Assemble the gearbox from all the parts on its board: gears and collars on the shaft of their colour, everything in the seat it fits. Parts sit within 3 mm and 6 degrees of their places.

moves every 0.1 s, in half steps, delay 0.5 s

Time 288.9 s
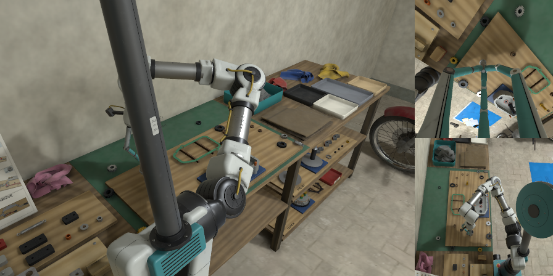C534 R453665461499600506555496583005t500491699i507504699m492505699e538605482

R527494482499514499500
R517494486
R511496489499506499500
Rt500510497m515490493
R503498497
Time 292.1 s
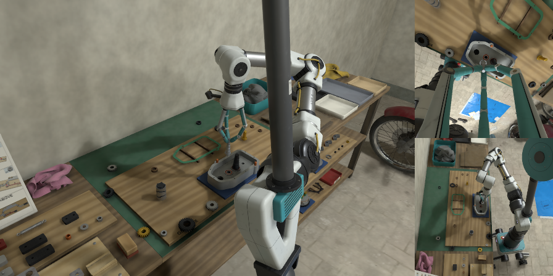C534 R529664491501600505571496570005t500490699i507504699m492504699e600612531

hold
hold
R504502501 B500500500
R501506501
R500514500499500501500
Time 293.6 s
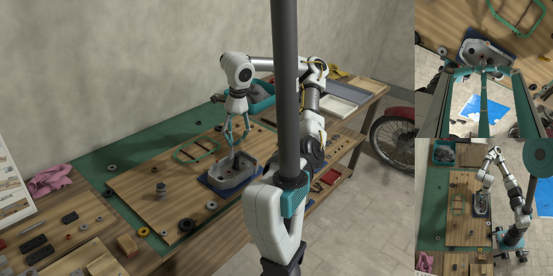C534 R532672495499600504571498571005t500490699i507504699m492504699e606617537

R499530496
R499522496
R500516497
R501510496
R501506496
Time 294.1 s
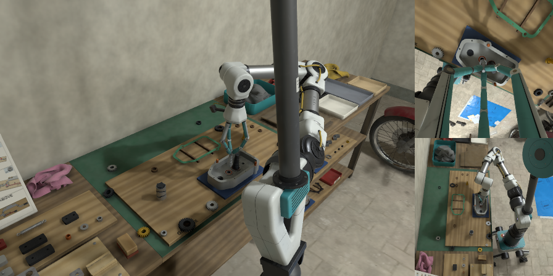C534 R531681495499600503571498571005t500490699i507504699m492504699e607621539

R500502497
hold
hold
R500498497
hold
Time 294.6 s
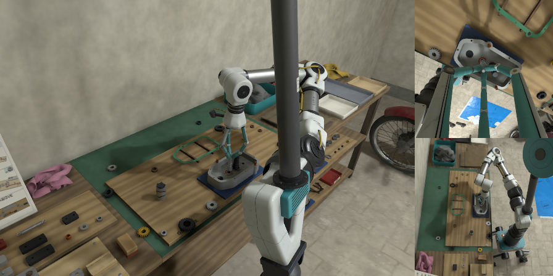C534 R531686495499600503571499571005t500490700i507504699m492504699e607622539

hold
R500498497
hold
hold
R500498497
R501500496499500501500t499511496i486493494m514491494
R501502496
R503504494
R501502496500500503500
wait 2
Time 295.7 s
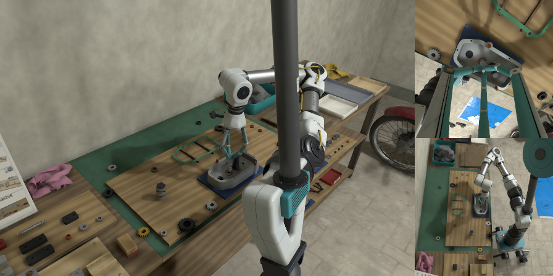C534 R531687495499600503571499571005t500490700i507504699m492504699e607623539

hold
hold
hold
R500498494
hold
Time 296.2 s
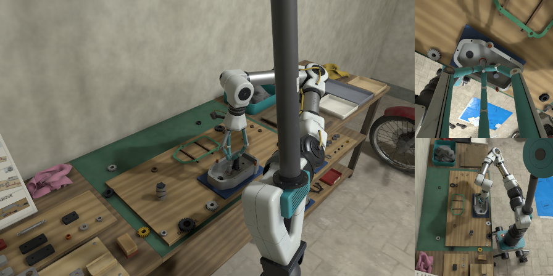C534 R531688495497600502571500571005t500491699i507504699m492505699e608624539

hold
R500500494
R499500496
R500500497
R499500499
R501500499
hold
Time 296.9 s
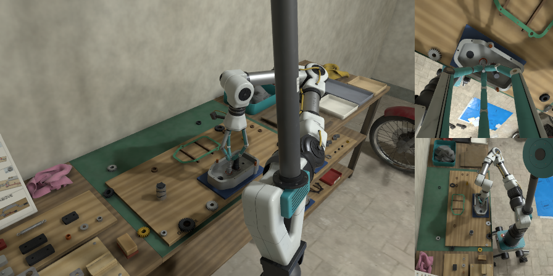C534 R531688495497600503571500571005t500491699i507504699m492505699e608624539

hold
R500498497
hold
hold
R500498497
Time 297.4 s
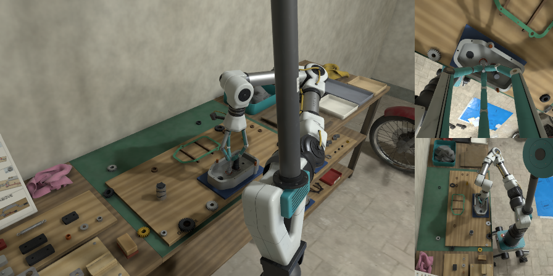C534 R531689495497600502571500571005t500491699i507504699m492505699e608624540

hold
R499500496
R500502494t499511496i487492494
R500502494
hold
R500500497
R499500499
R499502499
R500502497
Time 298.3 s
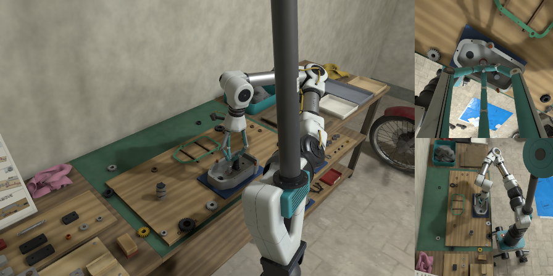C534 R531689495497600502571500571005t500491699i507504699m492505699e608624540

R501502496
R501502496
hold
R500500497
R500502497
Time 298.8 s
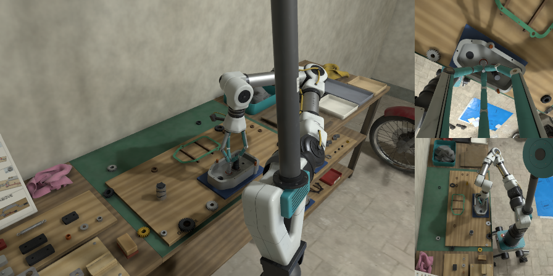C534 R531690495497600503571500571005t500491699i507504699m492505699e608625540

hold
hold
hold
hold
R500502497
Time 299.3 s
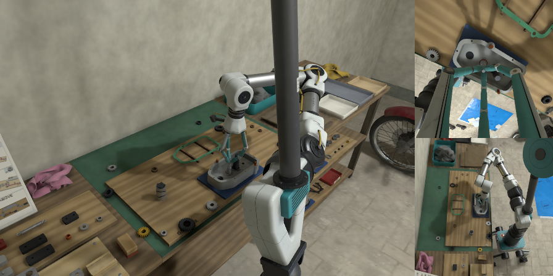C534 R531691494497600503571500571005t500491699i507504699m492505699e608625540

hold
hold
R501500499t500505498i494496497m507495497
R501498499t500499500i500500501m500500501
Ri501500500m499500500
Rt500499500i501501500m499501500
Rt500499500i502501499m498501499
Rt500498500i502501500
Rt500493500i507504500m494503500
R501496496t500494500
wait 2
R500498497
R500496497e501518501
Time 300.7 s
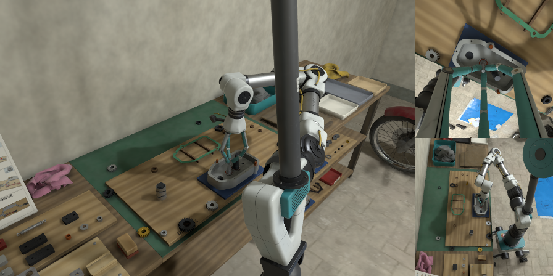C534 R531691495497600503571500571010t500488699i509505699m490506699e608625540

R500490497
R499480499
R504464504
R514456511t500498500i502501500m498501500
R526458534
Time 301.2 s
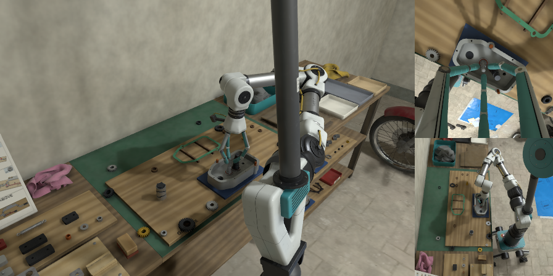C534 R531691495497600503571500571023t500481699i516509699m484509699e608625540

R537466557499500499500t500498500i502501500m498502500
R548482571t500498500i502501500m498501500
R554496576499500496500t500498500i502502500m498502500
R558506578499500496500t500498500i502501500m498501500
R561510578499500496500t500498500i502501500m498501500
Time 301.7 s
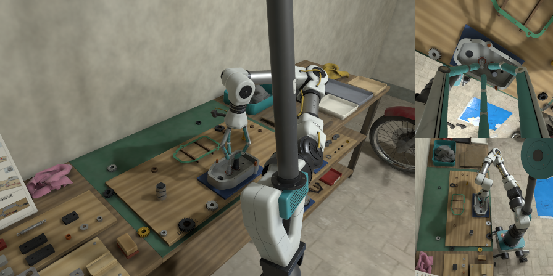C534 R532686495497600503571500571025t500481699i516509699m484509699e609626540

R565514576
R571516576500500497500t500499500i501501500
R572516575
R572514572t500499500i501501500m499501500
R571514571
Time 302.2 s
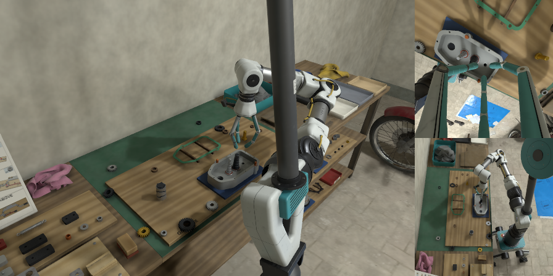C534 R543683512498600500571501571033t500477700i520511699m480512700e623638537

R571514571t500499500i501500500m498501500
R571518568t500499500i501500500
R571520568t500499500
R571520568t500499500
R571518568t500499500i501501500m499500500
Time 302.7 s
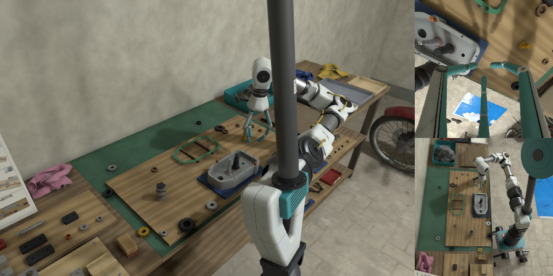C534 R558687528499600499571501571037t500475700i521513699m479512700e637652530

R571520568t500499500
R572522566t500499500i502501500m499501500
R574522568t500499500
R575520569t500499500m499501500
R574522571
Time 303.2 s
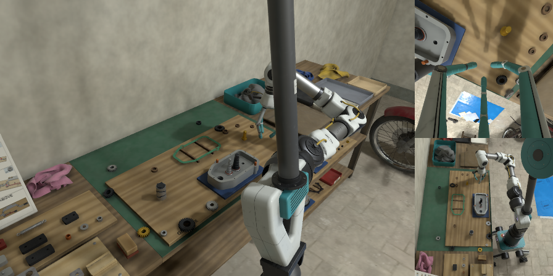C534 R573691543499600499571501571039t500474700i522513699m477513700e648659521

R569526572e541400456
R561532561e538388459
R551536551e530394465
R545538545
R535532535
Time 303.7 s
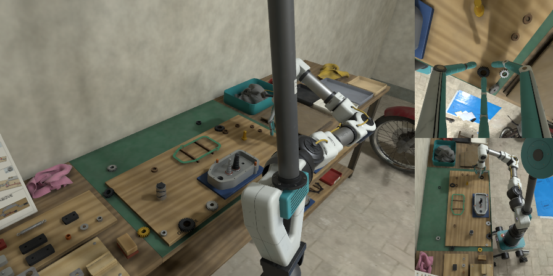C534 R588696558499600499570501571043t500472700i524514700m476514700e655662514

R521518521
R514512508
R507506504
R504504501
R503500500
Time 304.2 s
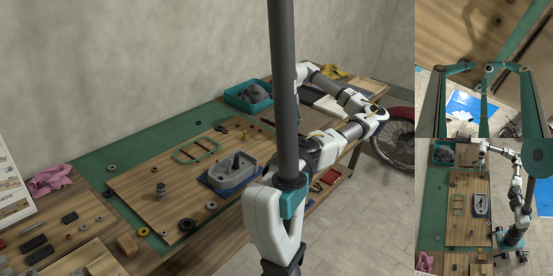C534 R599704569500600499571501571044t500472700i524514700m475514700e661649507

hold
hold
hold
R500498497500504500500
R500500494500510500500
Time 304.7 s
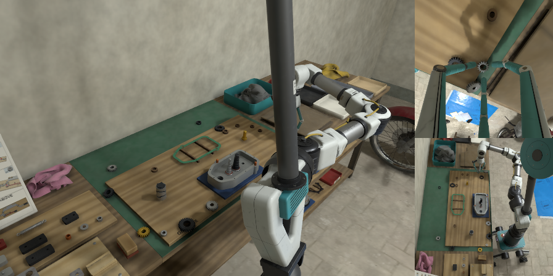C534 R602706572499600500570500571044t500472700i524514700m475514700e661648506

R500504494501518499500
R501506493501522499500
R501508496501518499500
R501508496500512500500
R500508497
R500508497
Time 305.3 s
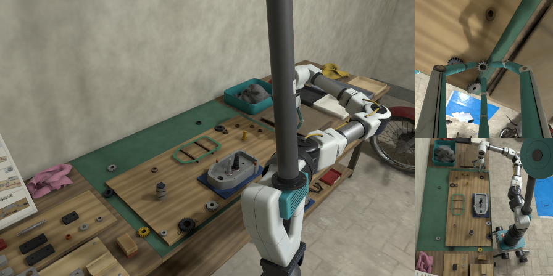C534 R602707572500600500573500568044t500472700i524514700m475514700e662648506

R500508497
R500508497
R499506496
R499504496
hold
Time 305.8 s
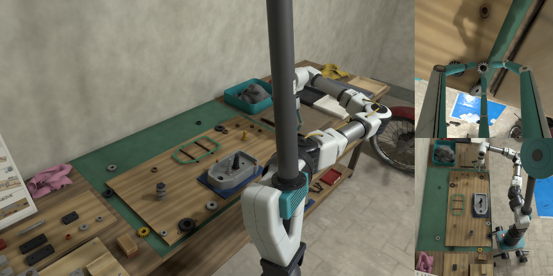C534 R602709572500600500580500561044t500472700i524514700m475514700e662647506

hold
hold
hold
hold
hold
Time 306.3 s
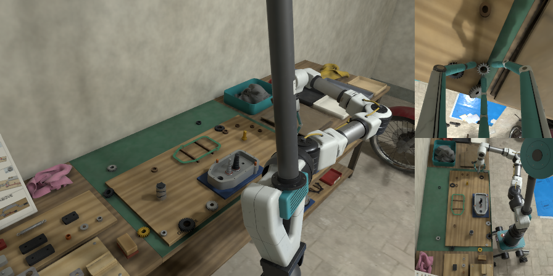C534 R602711572500600500580500561044t500472700i524514700m475514700e662647505

R500496497
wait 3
R500498497
hold
Rt500503500i497499500m503498500
R500498497t500506500i496498500m505497500
Ri496497500
Rt500506500i496497500m505497500
Rt500506500i496497500m505497500
Rt500506500i495498500m505497500
R500498497t500504499i496498499m504497499
Rt500508497i491495496m509494496
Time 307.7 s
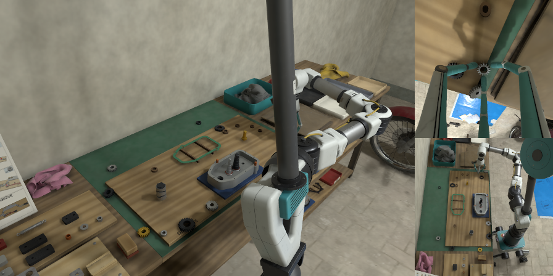C534 R602711571500600500580500561035t500477700i521513700m479512700e662647505

Rt500512496i486491495m514491494
Rt500512496m514491494
Rt500511496
hold
Rm513491495
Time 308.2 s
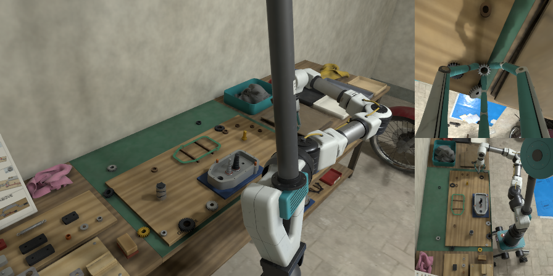C534 R602711571500600500580500561028t500480700i518511700m482511700e662647505

hold
hold
hold
hold
hold
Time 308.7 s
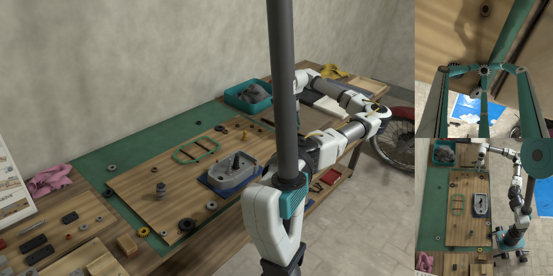C534 R602711571500600500580500561026t500481699i517510699m483510699e662647505

R500496497
R500494497
R500490497
R500488497e499508504
R499488499
R499488499
R501492499
R501492499
hold
Ri488491495m512490495
hold
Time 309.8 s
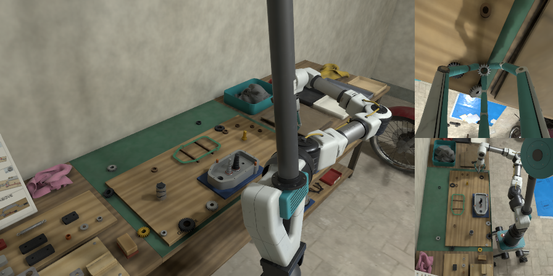C534 R602710571500600500580500561026t500481699i517510699m483510699e662648506

hold
R500488497
R497480497
R494464494
R487452490501502501500
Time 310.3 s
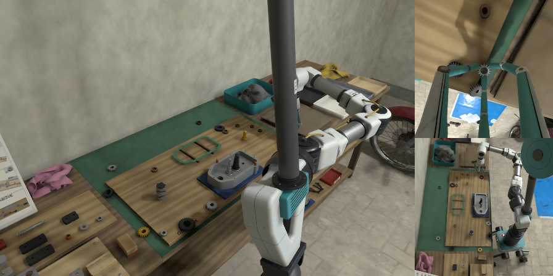C534 R602709572500600500580500561026t500481699i518510699m483510699e662648506

R476448473
R465450456501504499500
R450454442e494482506
R442458434500504500500e493472507
R438460429500504500500e493468507
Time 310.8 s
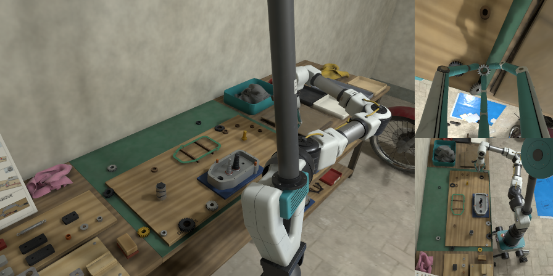C534 R602707572500600500580500561026t500481699i517510699m483510699e662648506

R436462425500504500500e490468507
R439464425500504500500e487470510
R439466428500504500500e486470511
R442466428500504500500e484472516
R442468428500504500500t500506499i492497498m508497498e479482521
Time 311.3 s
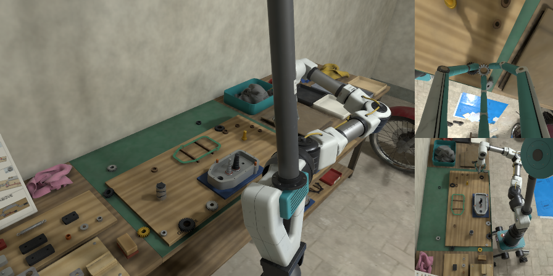C534 R594697563501600501581499559026t500481699i517510699m483510699e661645507

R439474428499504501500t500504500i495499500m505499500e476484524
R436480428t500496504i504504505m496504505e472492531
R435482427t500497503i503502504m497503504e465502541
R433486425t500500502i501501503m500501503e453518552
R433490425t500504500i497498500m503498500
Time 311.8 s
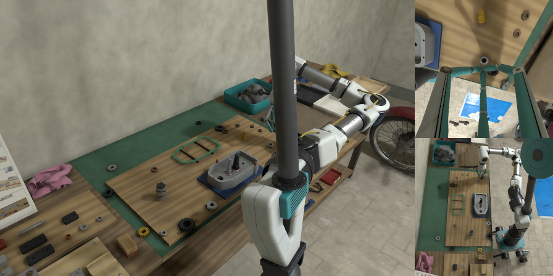C534 R580690549501600502583498556002t500491696i507502695m494501695e658638509

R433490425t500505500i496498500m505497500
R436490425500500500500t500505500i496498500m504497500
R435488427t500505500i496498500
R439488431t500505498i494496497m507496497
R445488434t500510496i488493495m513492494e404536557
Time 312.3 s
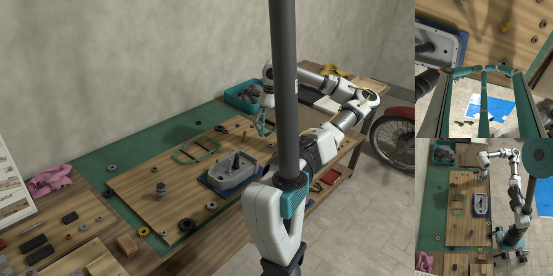C534 R568686535501600502584498555007t500489699i509505699m492505699e651638518

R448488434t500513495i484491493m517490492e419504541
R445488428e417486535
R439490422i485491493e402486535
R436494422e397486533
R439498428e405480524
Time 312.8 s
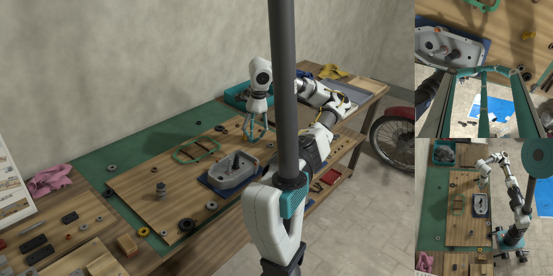C534 R553684519500600502584498555000t500495700i505503700m495503701e631650534

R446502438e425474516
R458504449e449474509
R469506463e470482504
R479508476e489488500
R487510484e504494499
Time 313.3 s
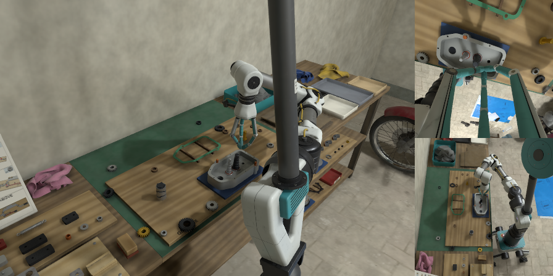C534 R541683505501600502584498555000t500496699i504503700m496503700e609650543

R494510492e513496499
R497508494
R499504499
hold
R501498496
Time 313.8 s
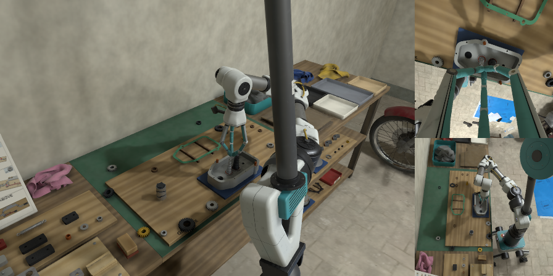C534 R532684495501600502584498555000t500496699i504503700m496503700e595644546

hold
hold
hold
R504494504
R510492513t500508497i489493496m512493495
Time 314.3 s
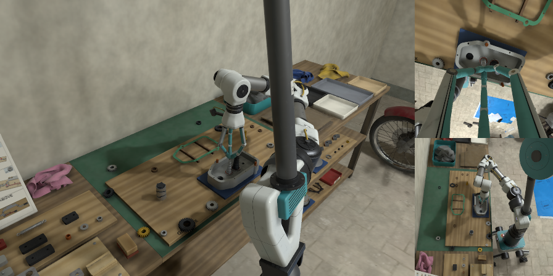C534 R531686494501600502584498555000t500496699i504503700m496503700e595643546

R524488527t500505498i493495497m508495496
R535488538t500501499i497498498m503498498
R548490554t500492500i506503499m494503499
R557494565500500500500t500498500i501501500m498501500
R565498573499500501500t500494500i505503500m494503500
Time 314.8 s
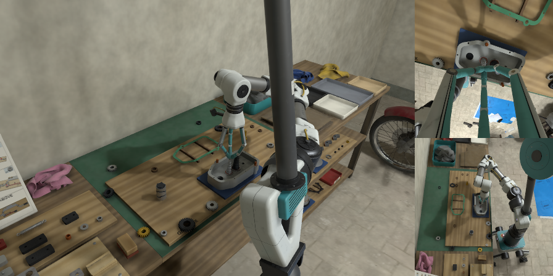C534 R531686495501600502584498555000t500496699i504503700m496503700e595643546

R569500578t500497500m497502500
R572504578t500491500i508504500m492504500
R571506579500500500500t500498500i503501500m498501500
R569514578t500494500i505503500m494503500
R567520578t500497500m497502500
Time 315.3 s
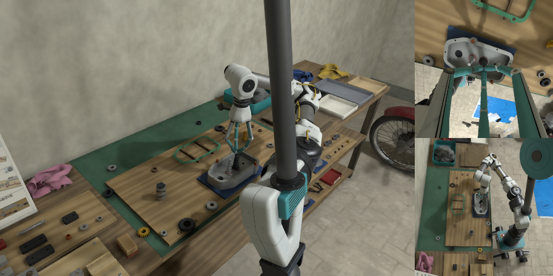C534 R538684504500600501584499555006t500490699i508505699m492505699e610646543

R565526573t500492500i507504500m493504500
R565530571t500498500i502502500m498501500
R568534571t500495500i505503500m495503500
R571536571t500497500i503502500m497502500e564506442
R571538571t500495500i504502500m496502500
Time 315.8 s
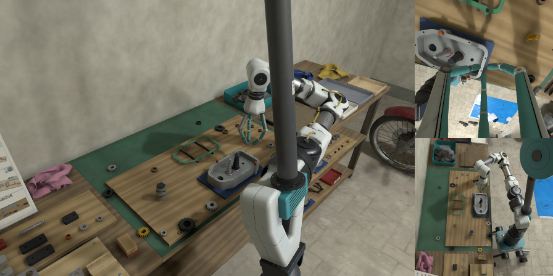C534 R553686521499600500584500555020t500483699i514508699m486508699e634649532

R568540568m498501500
R559542556t500499500
R550540544
R535534530
R523528520
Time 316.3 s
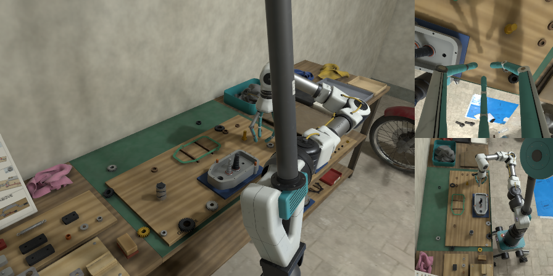C534 R568693537500600500584500555038t500475699i522513699m478513700e650650520

R513520513
R510514507
R507508504
R506506500500500500500
R504502499
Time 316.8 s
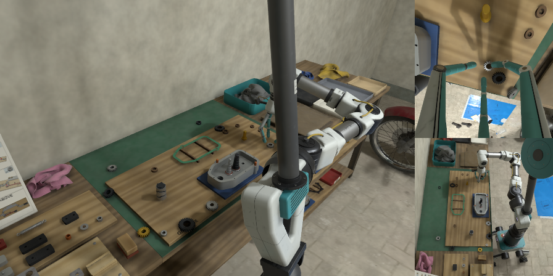C534 R579701548500600500584500555042t500472699i524514699m476513700e658650511

hold
hold
hold
R499500496
R499502496
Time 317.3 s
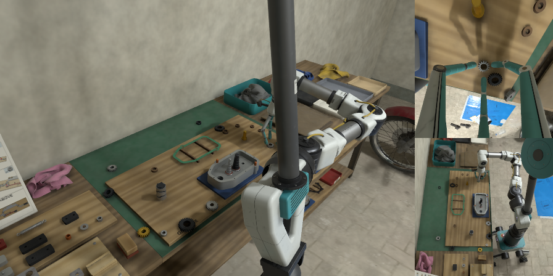C534 R582706551500600500584500555042t500472699i524514699m476513700e659650509

R499506496
R499508496
R497510497e499508501
R497512497
R499510499
R500510497
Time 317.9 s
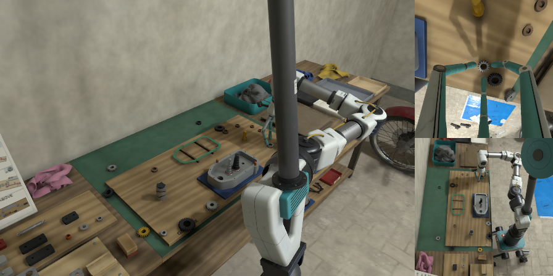C534 R582706551500600500584500555042t500472699i524514699m476513700e660650509

R500510497
R499510499
R499506499
R499504499
hold
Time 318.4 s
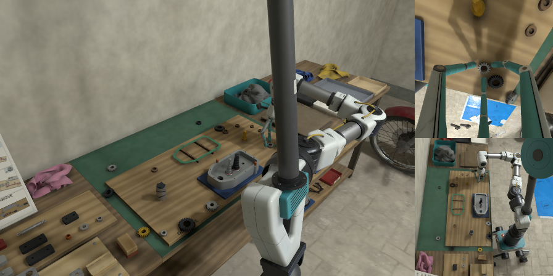C534 R582709551500600500584500555042t500472699i524514699m476513700e660651509

hold
Rt500503500i498499500m502499500
Rt500505500i496498500m504498500
Rt500505500
Rt500505500i496498500m504498500
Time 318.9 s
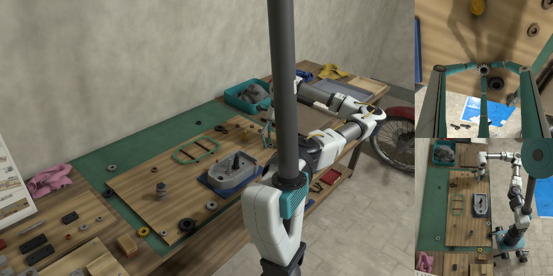C534 R582711551500600500584500555042t500472699i524514699m476513700e660651509

Rt500505500i496498500m505497500
Rt500505500i496498500
Rt500499500i501500500m505497500
Rt500499500m505497500
Rm505497500
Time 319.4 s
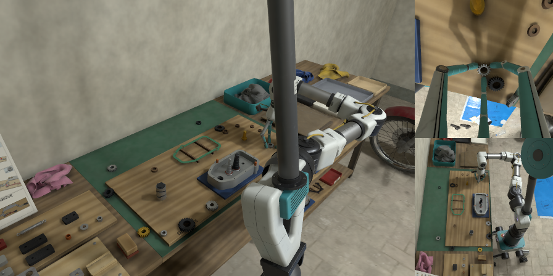C534 R582711551500600500584500555035t500478699i520512699m477513700e660651509

hold
Rm506497500
hold
Rm506496499
Rm507496499
hold
Rt500505498i495497498m508496497
Rt500513496i485491495m516491494
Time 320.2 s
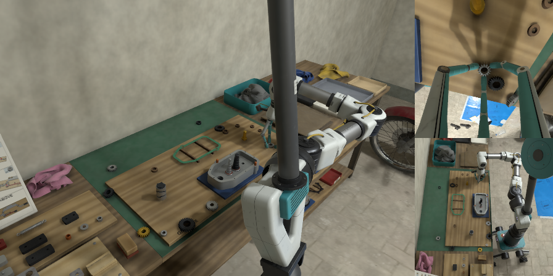C534 R582711551500600500584500555032t500479700i520512700m480511700e660651509

Rt500519493i477487491m524486490
Rt500520493i477486491m525484490
hold
Rt500518494i479486492m524484490
hold
R500496497
R500494497
R500492497
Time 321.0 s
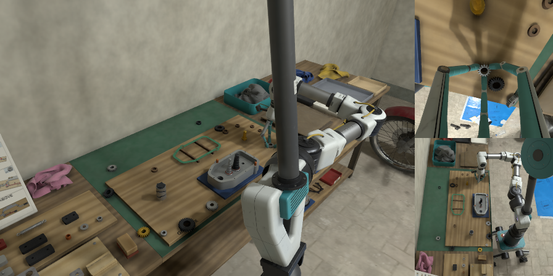C534 R582711551500600500584500555025t500482698i516511698m484510699e660651509

R500492497
hold
hold
Ri480486491m523483490
hold
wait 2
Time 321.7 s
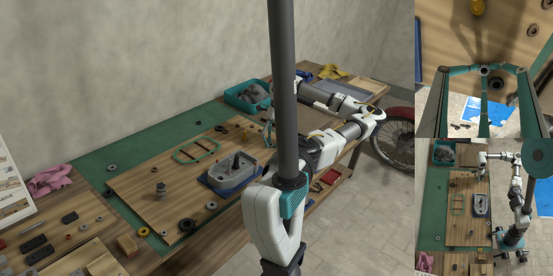C534 R582711551500600500584500555025t500482698i517510698m484510699e660651509

hold
hold
hold
hold
Ri480485492m522483490
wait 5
Rm521482490
hold
hold
hold
hold
